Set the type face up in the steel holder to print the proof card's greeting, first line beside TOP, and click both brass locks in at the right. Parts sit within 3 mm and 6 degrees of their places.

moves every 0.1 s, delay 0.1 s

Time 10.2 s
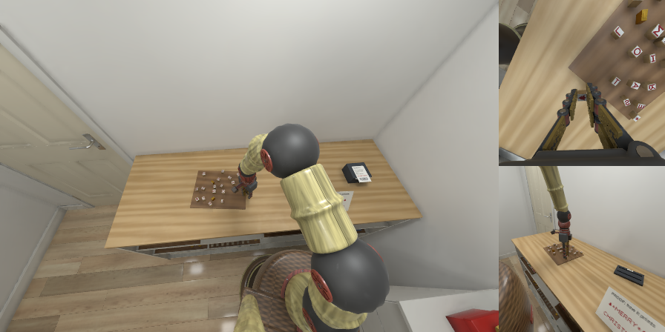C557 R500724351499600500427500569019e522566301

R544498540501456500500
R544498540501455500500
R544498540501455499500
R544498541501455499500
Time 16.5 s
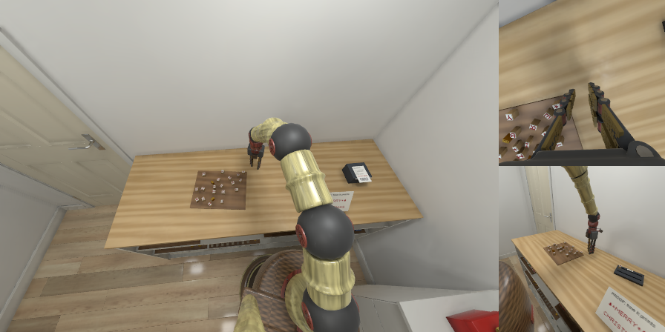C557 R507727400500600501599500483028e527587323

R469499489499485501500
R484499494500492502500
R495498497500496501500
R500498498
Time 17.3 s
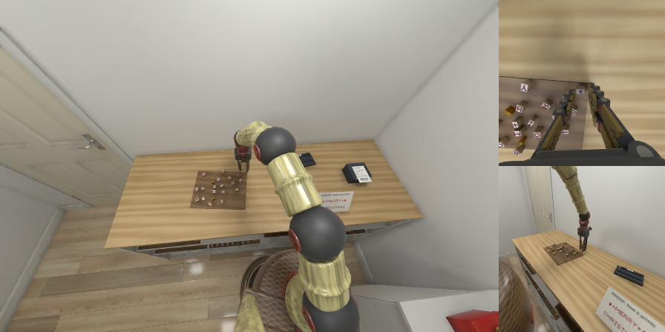C557 R492728395500600500600500509028e519588321

hold
R499500499500503501500
R497504500500505501500
R498508501500504500500
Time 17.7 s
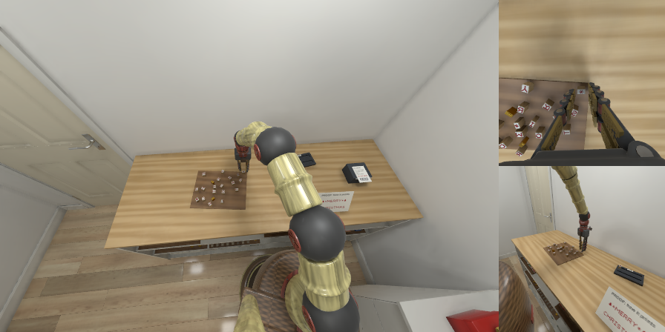C557 R491729395500600500600500506028e519588321

R499509500
R500509499
R501508498501500500485
R501504498
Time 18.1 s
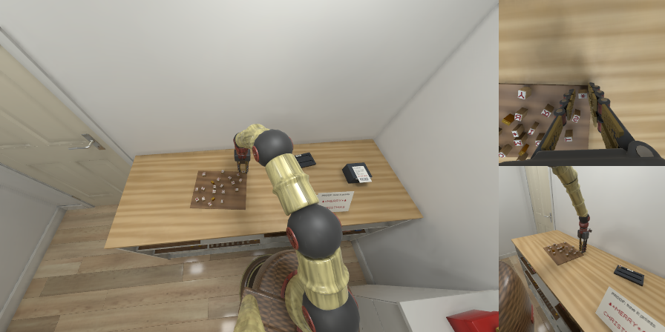C557 R491733396500600500600500504028e518592322

R501501498
hold
hold
hold
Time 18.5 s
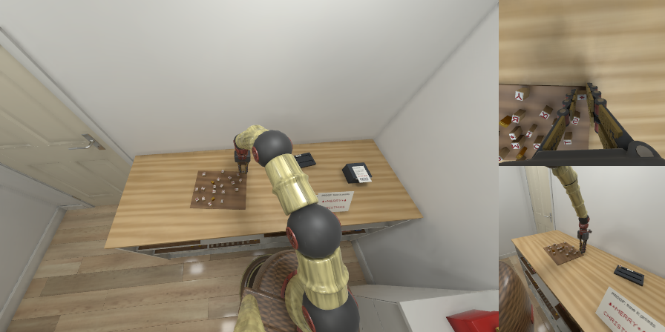C557 R491734396500600500600500504019e518593323

R500497499
R501494499500500500493
R501486498
R503480499
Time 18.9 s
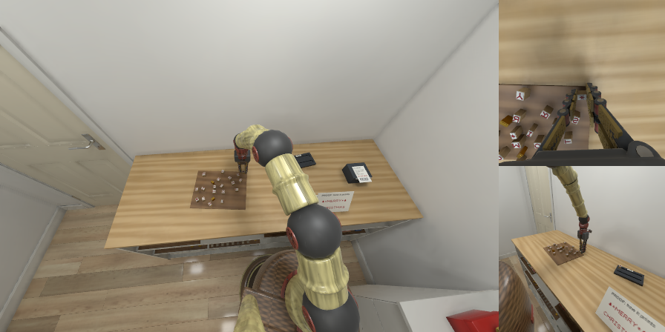C557 R491733396500600500600500504019e518593322

R510477501500504500500
R520479504500508500504
R535484510500514500500
R549491513499520500500
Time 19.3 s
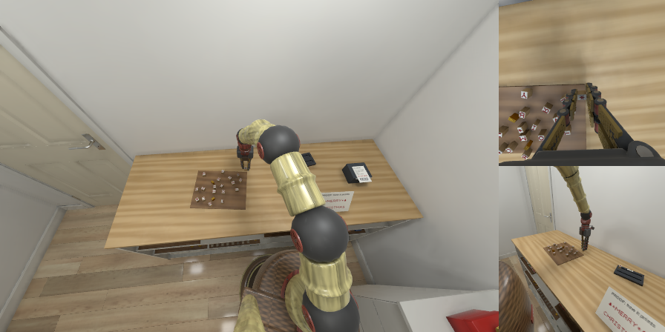C557 R497725398500600501600500495019e521587321

R560496516500525500500
R565497518500528500500
R566498518500528500500
R566498518500528499500
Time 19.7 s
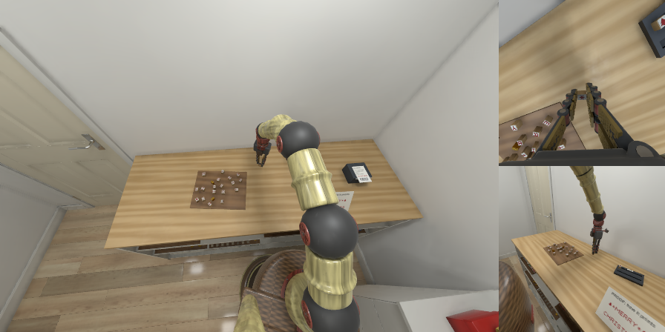C557 R522724405499600500591501458019e534586324

R567499518500528499500
R567498518501528499500
R567498518501528499500
R566499518501528499500
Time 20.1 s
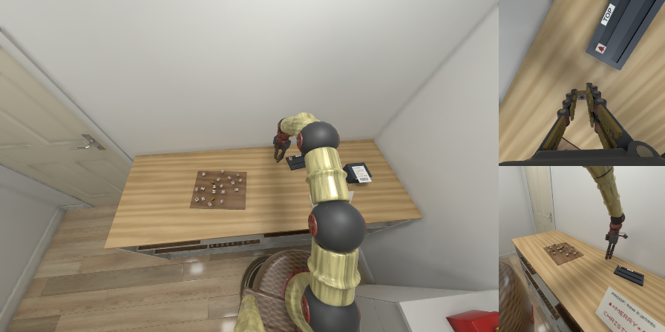C557 R550724413499600500566501425019e549590328

R562501517500526499500
R554503514500523499500
R539506510500517499500
R525507506501511499500
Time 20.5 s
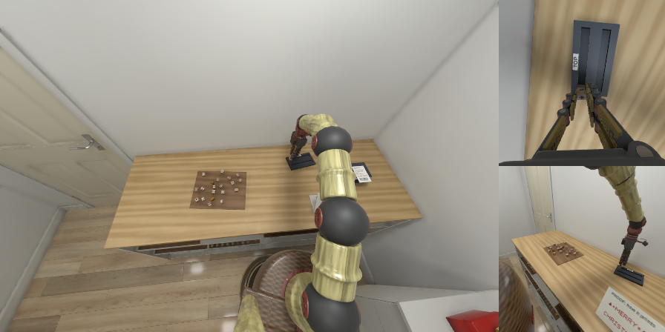C557 R575726420499600499534500406019e562598331

R512507502501505499500
R504506500
R501504498
R500501499
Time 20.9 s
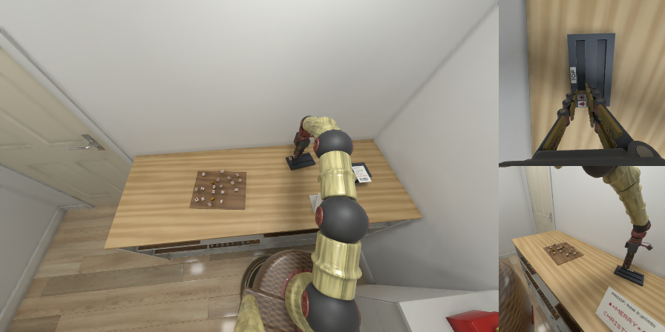C557 R580729422500600500527500404019e566603333

hold
hold
hold
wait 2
R500501497502500501500
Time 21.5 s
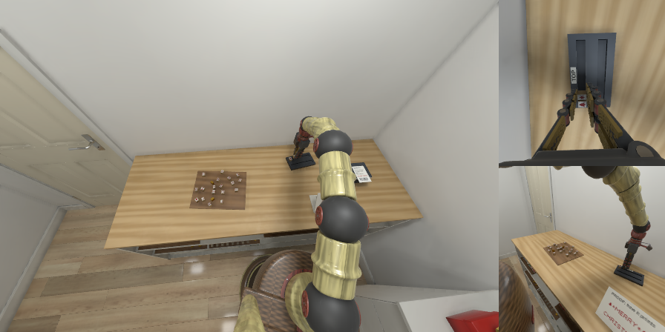C557 R580730422500600500527500404019e566604333

R500504497504500501500
R500505497505500501500
R500504496505500502500
R501503497504499502500
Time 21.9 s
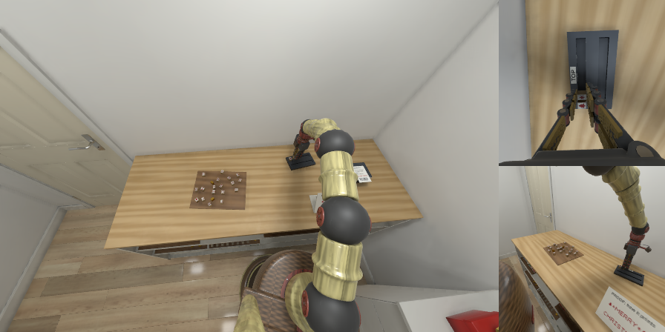C557 R579732421498600505527505404019e566602332

R501502498503498501500
R500502498501498500500
R499499498500498500500
R497499497
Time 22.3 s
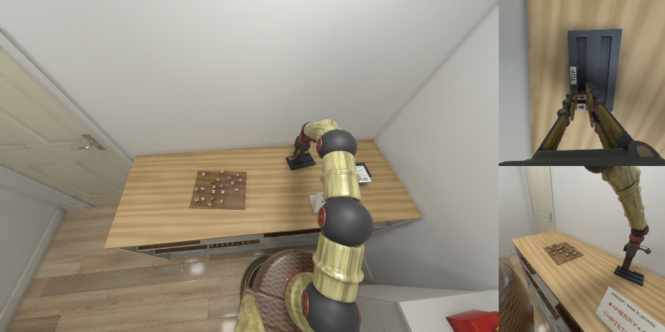C557 R579733421497600509529509405019e567601331

R495499496
R493499496499500500500
R493499497497501499500
R495500498494502498500
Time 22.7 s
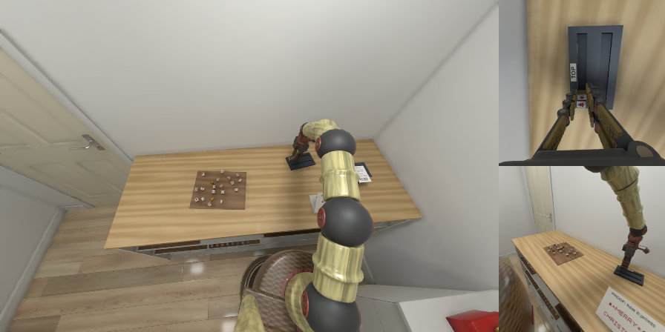C557 R577733421498600508530508405019e566601331

R498501500493502498500
R500501500496502499500
R500500499499501500500
R501499498
